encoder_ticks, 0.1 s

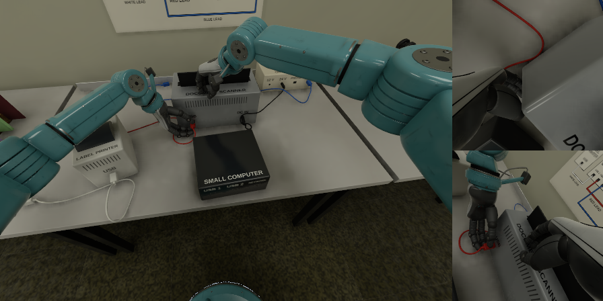R joints 104 7 -94 61 82 -47 15, 671 47 151, 6 5 -100, 74 67 8, 22, tips 18 51 120, 21 89 125, 5 87 125. L joints 75 28 -60 65 83 -73 132, 658 116 57, 24 -89 -40, 11 -38 92, 22, tips 17 -51 120, 21 -88 125, 4 -88 125. Torso joints 198. Base. Head 0 52. Camera 190 0 493, 62 0 -79, 0 -100 0
3234,2133,981,2743,2983,1518,2224,22,18,51,120,21,89,125,5,87,125,2906,2366,1369,2788,2990,1216,3555,22,17,-51,120,21,-88,125,4,-88,125,198,0,0,2048,2048,2640

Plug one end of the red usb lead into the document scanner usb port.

3233,2124,965,2726,3006,1515,2211,23,18,51,120,21,89,125,4,90,126,2905,2368,1369,2787,2992,1215,3552,23,17,-51,120,21,-88,125,4,-88,125,198,0,0,2048,2048,2640
